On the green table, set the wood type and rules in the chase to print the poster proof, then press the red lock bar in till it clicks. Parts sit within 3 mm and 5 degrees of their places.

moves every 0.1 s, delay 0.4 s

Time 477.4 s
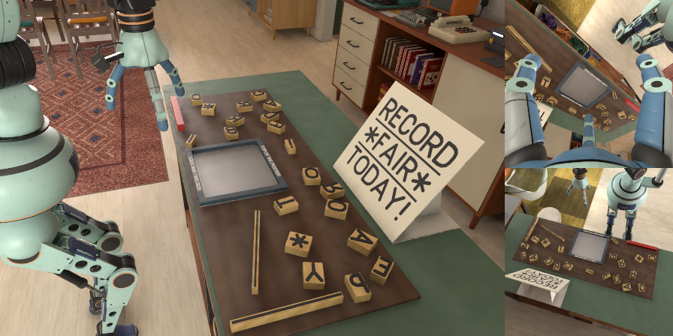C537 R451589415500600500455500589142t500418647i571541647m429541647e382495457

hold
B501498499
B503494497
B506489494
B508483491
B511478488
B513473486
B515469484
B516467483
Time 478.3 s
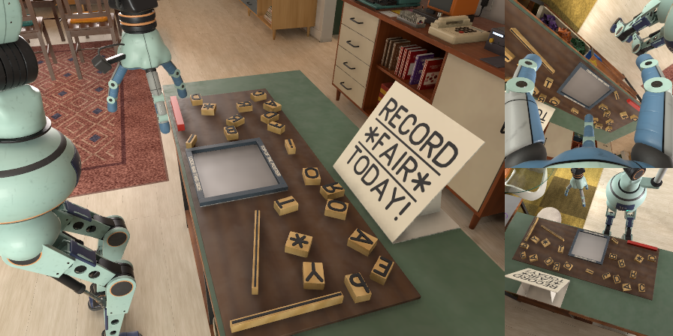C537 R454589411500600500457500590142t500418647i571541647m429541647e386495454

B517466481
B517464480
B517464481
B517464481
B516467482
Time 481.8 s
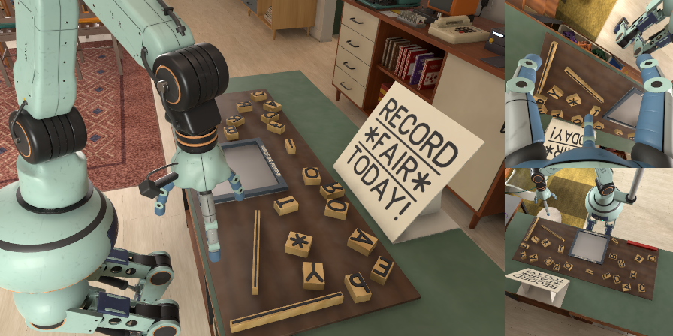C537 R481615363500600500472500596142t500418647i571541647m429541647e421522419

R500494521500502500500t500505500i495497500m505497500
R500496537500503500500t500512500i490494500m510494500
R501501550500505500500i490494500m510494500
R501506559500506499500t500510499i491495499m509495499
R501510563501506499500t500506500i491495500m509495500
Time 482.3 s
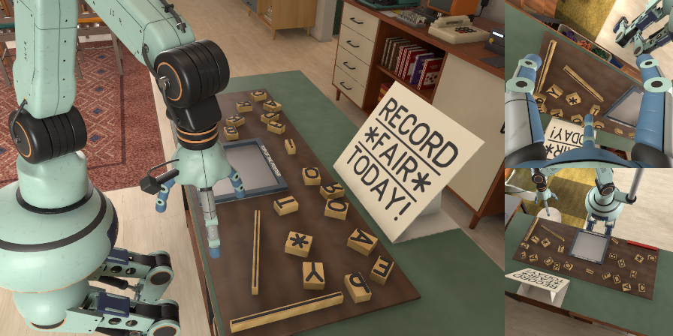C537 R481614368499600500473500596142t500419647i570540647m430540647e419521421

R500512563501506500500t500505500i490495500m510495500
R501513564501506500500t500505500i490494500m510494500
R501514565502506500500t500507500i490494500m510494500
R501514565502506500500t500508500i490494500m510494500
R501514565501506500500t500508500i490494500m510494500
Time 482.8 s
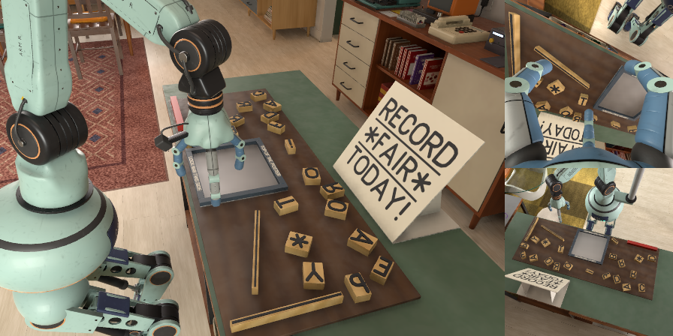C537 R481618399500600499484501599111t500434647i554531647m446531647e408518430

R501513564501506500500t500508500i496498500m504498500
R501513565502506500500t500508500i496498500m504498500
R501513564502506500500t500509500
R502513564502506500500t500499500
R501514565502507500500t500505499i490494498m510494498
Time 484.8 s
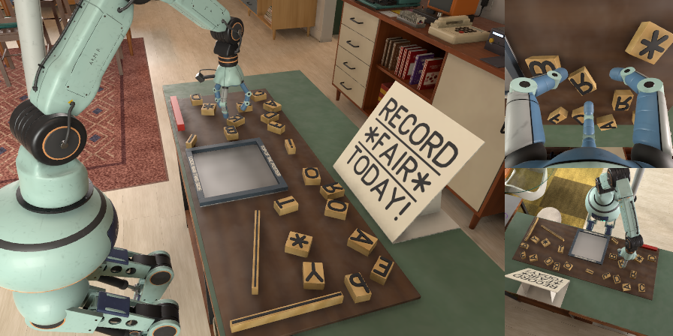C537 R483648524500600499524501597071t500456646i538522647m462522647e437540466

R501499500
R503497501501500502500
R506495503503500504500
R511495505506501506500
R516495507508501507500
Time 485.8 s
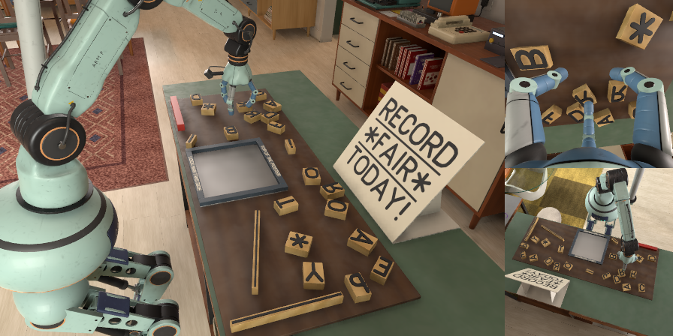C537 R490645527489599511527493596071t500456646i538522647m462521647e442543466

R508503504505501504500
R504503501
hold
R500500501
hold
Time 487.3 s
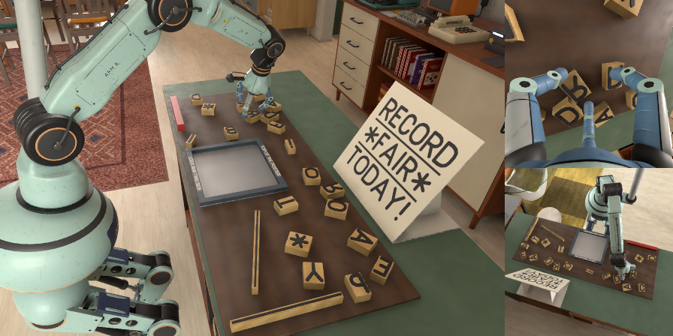C537 R499652532477594525530483594069t500457646i537522647m463521647e452554468

Rt500501499i498499499m503496498
Rt500502498i498499498m506493497
R500498500m508493497
R500490500t500508499i495497499m509493498
R500481498
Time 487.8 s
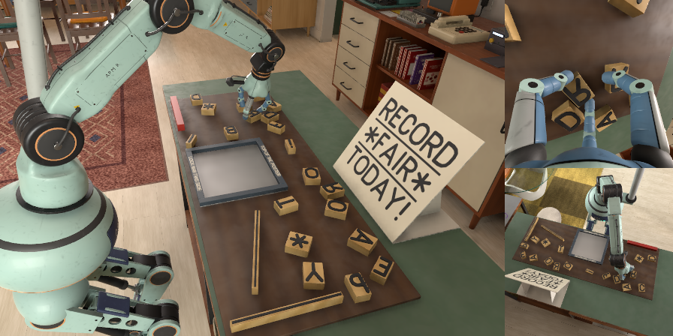C537 R499654532477594525530483594052t500465647i527516646m469520647e453555468

R500476491500501500500
R502476480500503501500m506491498
R503481464500505501500
R504487450499508500500
R504493441499509500500
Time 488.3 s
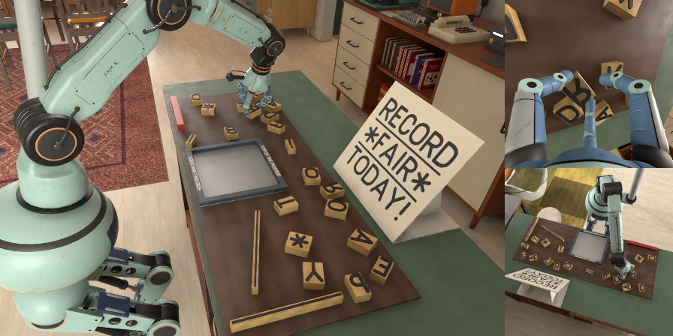C537 R499647531477594525531482594047t500465647i522513645m473520647e451551466

R504498437500509500500t500507498m505490498
R505500436500510500500
R505500436499510500500
R505500436499509501500
R504500436499509501500
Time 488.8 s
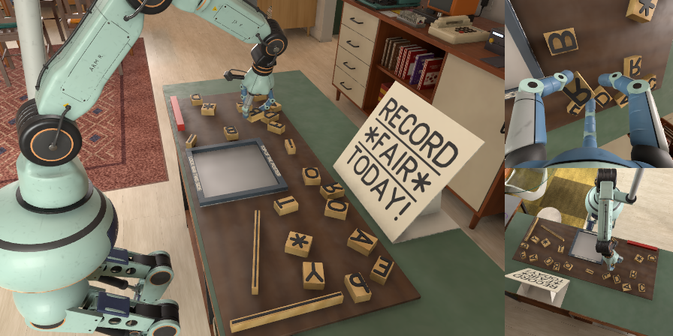C537 R501641504481594529544482588047t500465647i522513645m472519647e446539451

R505502437499510500500
R505503437499510500500
R505506441499509500500
R504509445499508500500
R503510459499506500500
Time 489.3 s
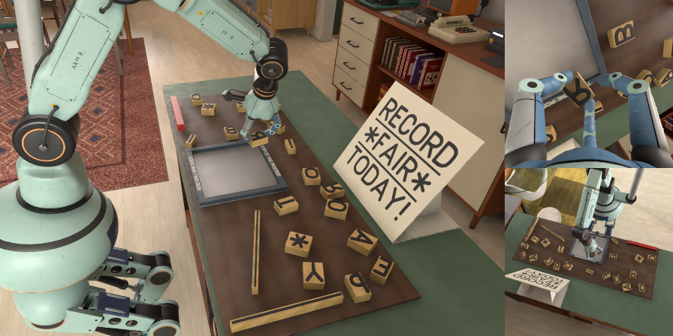C537 R504641469486594532560482578047t500465647i522512645m471519647e441532437

R502510472499504500500
R502506487
hold
R500500500499500500500
hold
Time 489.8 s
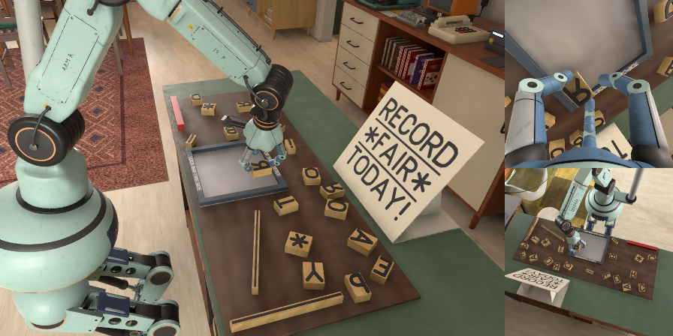C537 R505644445490594534569482570047t500465647i522512645m471519647e442532429

R500501501499500500500
R500506501498501500500
R500513502497502501500
R500517500497502501500
R500517498t500505499m505493499
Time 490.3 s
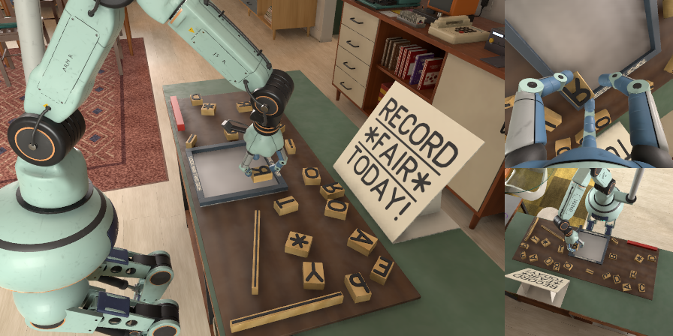C537 R506646443491594532570483570047t500465647i522512645m471519647e443533428

R500510498t500502500m501497500
R500503499t500499500i501501500m499500500
Rt500497500i503502500m497501500
Rt500495499i505503500m496502499
Rt500493499i511506501m493503499
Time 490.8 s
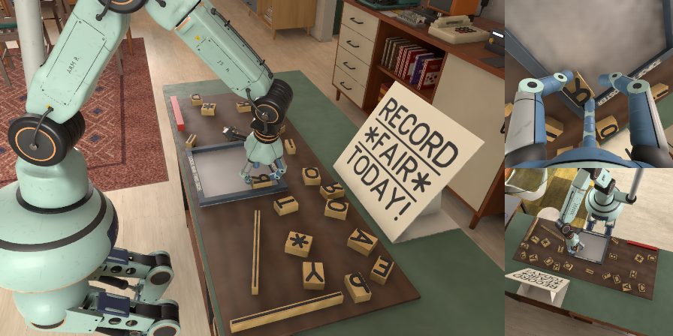C537 R506653443490595529571486569048t500464647i522512645m471519647e446535429

Rt500496499i511506501m495501499
Rt500499500i509505501m497500500
Rt500502500i505503501m500499500
hold
hold
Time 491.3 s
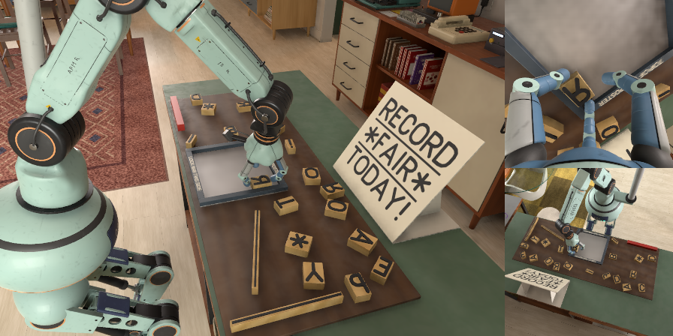C537 R506653442490595529571486569064t500457646i531518646m465522647e446535429

hold
R500491500
R501481499
R505476493499501499500
R512476486498502497500t500497500i503502500m497501500
R522481475496504496500
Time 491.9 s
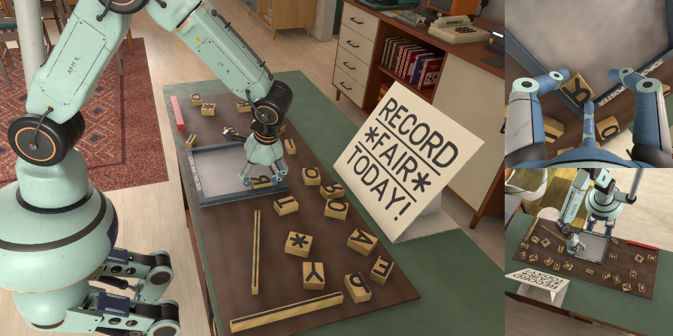C537 R506652443490595529571486569066t500459646i535520646m464521647e446535429

R531488465495506495500m498501500
R537495459494507493500
R538499456492507493500
R539500455491507493500
R539501456492507493500
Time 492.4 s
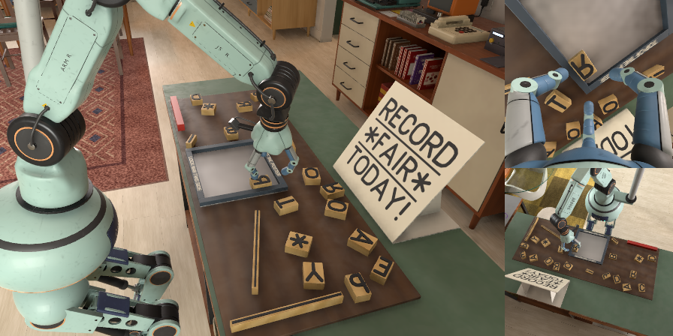C537 R515641432498597525575485565071t500456646i538522646m462522647e444533426

R540502455492507492500
R540502455491507493500
R540501455491507493500
R540502455491507493500
R540503455490507493500
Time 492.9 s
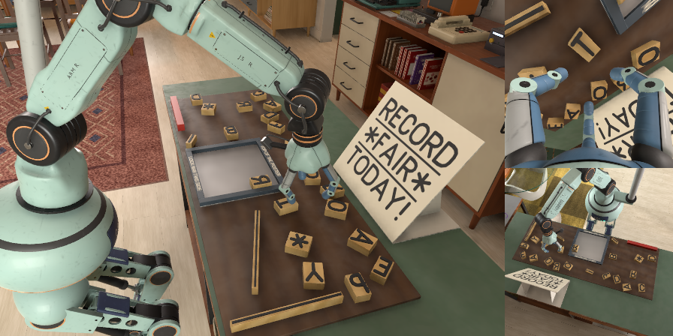C537 R536641407512599510581484557072t500456646i538522646m462522647e453541419

R539505456490507493500
R538508458491507494500
R535510462492507494500
R526511471494505495500
R518510481495503497500
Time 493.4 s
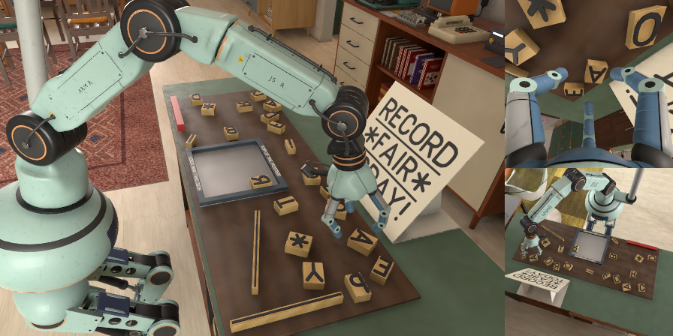C537 R558642382523597492586484549072t500456646i538522646m462522647e464554412

R509506491
R503503498
hold
hold
R499510500
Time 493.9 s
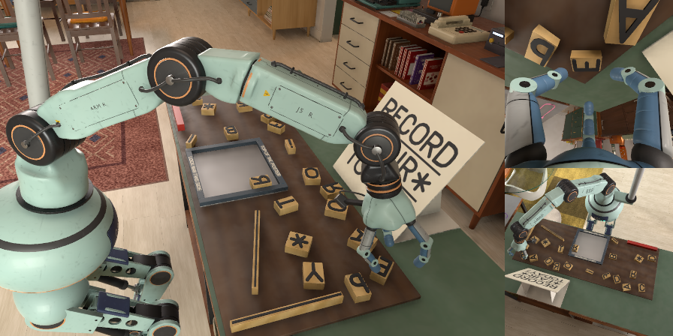C537 R570647368527594481588484544072t500456646i538522646m462522647e472569406

R499519499m501500500
R499518498t500504499i495497499m505497499
R499513499t500505500i496498500m504498500
Rt500511500i490494500m510494500
Rt500511501i491494501m510494501
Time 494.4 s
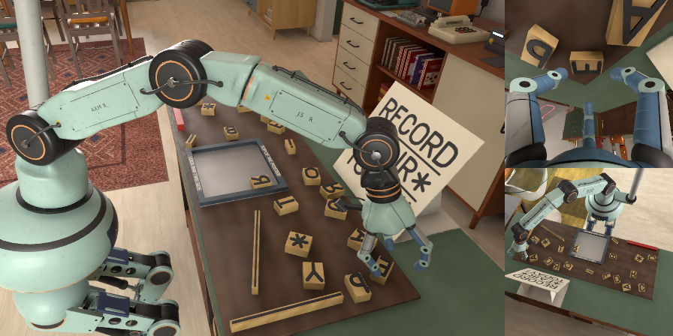C537 R570650368528594480588483544072t500456646i538522646m462522647e472569406

Rt500510500i491494500m509495500
Rt500501499i498498499m501499499
Rt500502498i495495497m502499498
R501499500i495494497
R500491500t500509499i492492498m506497499
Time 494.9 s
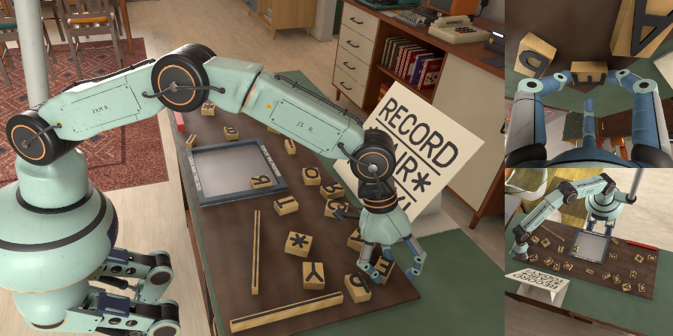C537 R570654367528594480588483544052t500465647i531519648m474515647e473571406

R499482501m505497499
R494476507500502499500
R488475515500504500500i493491498
R478480527500507500500
R469486537500509500500
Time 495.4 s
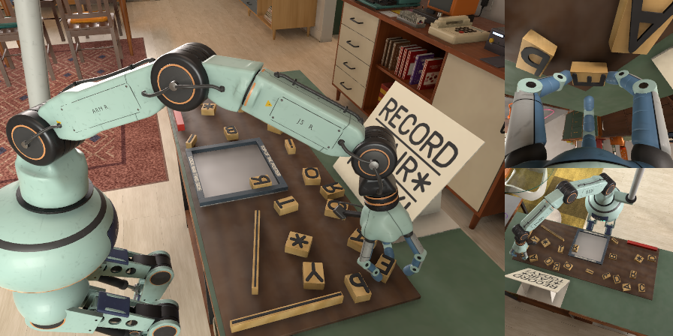C537 R570650367528594480588483544047t500465647i529519647m478513645e472569406

R463493543500511501500
R461497546500512501500
R460499549500512501500
R460500548501512501500
R460500547501512501500
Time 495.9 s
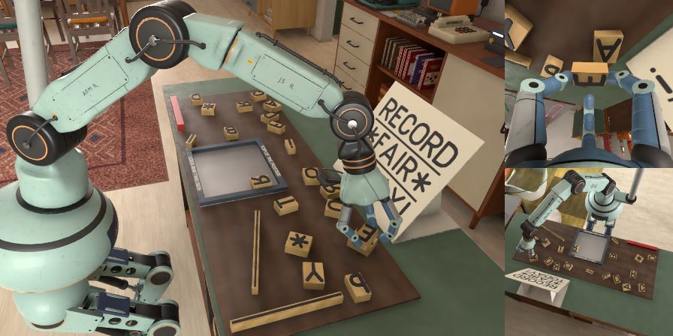C537 R557641383526594476593482531046t500466647i529520647m479512644e462550417

R460500548501512501500t500507498i494490498
R461500548501512501500
R461500548500513501500
R461501547500513501500
R461503547501512501500
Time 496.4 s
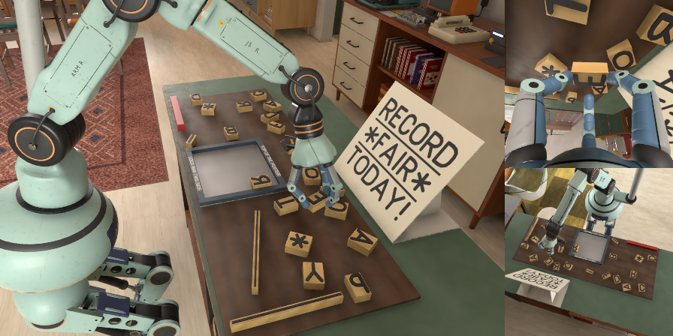C537 R535641409520594471598482510046t500466647i529520647m479512644e448536430

R462506545501511501500
R467508541501510501500
R475510531500508501500
R484510521500506501500
R492506510
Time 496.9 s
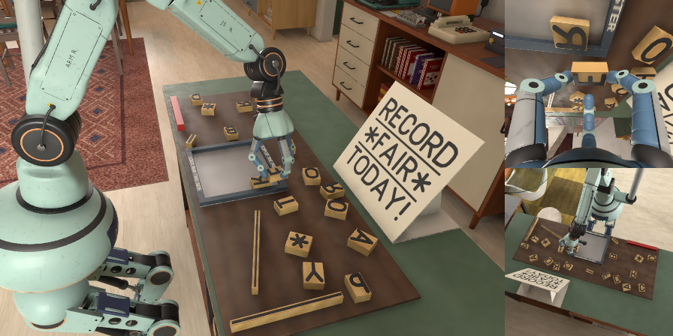C537 R513642434513594468598482488046t500466647i530519647m479512644e437530438

hold
hold
R500500500
hold
hold
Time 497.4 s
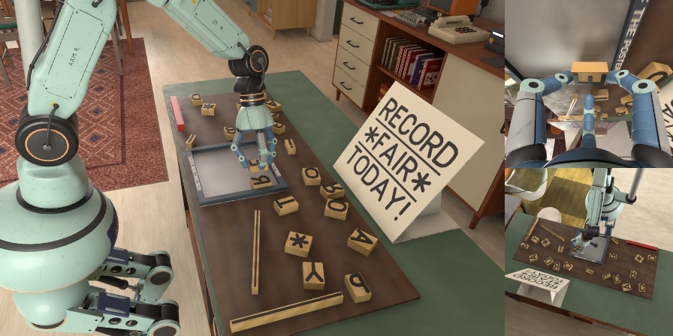C537 R505645444510594466596482480046t500466647i530519647m479512644e436530441

R499508500501500500500
R499515499501499500500
R500518498
R501517497t500505498i495493498
R500510498t500502499i498497499
Rt500499500i501501500m499501500
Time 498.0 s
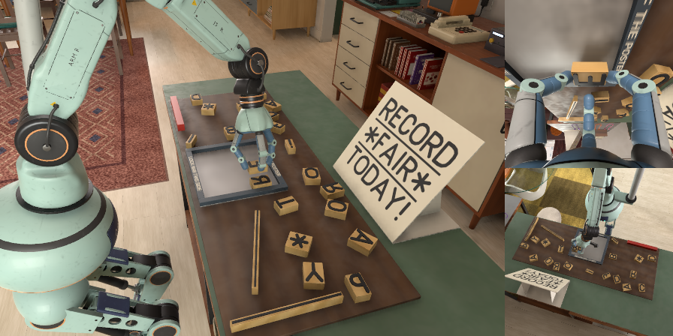C537 R505649444510594467596483480046t500466647i530519647m479512644e438531442

R500500500t500497500i503502500m497502500
Rt500495500i504502500m495503500
Rt500492500i507503500m488507502
Rt500496500i504500500m489506502
Ri501499500m491505502
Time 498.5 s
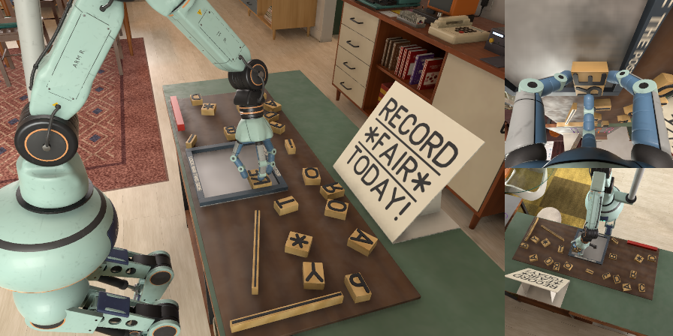C537 R505653443510594467597483480049t500464647i532521647m479512644e440533442

Rm495503501
hold
hold
R500490500
R500480501
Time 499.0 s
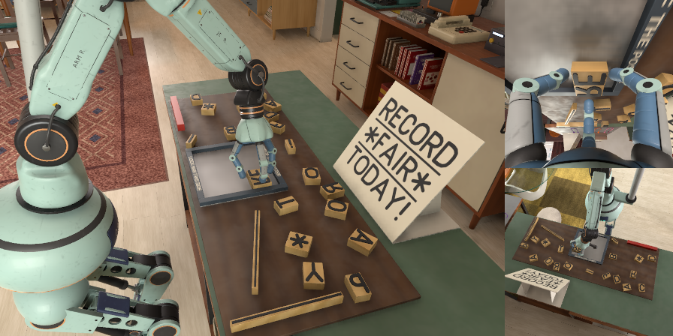C537 R505653443510594467597483480066t500458647i536521647m466520647e440533442

R499476509501497500500
R500477519502494500500t500498500i502501500m497502500
R500481534504490500500
R500488547507486499500
R500495555508484500500
R500498559508482500500
